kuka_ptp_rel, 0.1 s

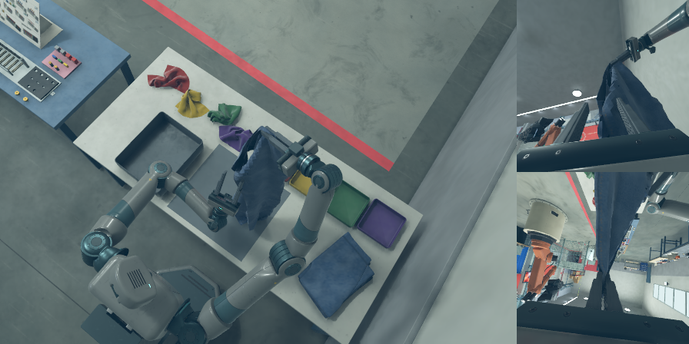R joints 115 18 -41 43 114 -89 148, 697 -68 1834, 18 93 -31, -98 18 -3, 5. L joints 67 14 -91 112 100 97 -105, 595 -6 1501, 55 8 83, 15 -99 0, 66. Torso joints 940. Base. Camera 205 -327 2976, 30 16 -94, 59 -80 5

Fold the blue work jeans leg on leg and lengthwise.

R: GRIP(6.8)
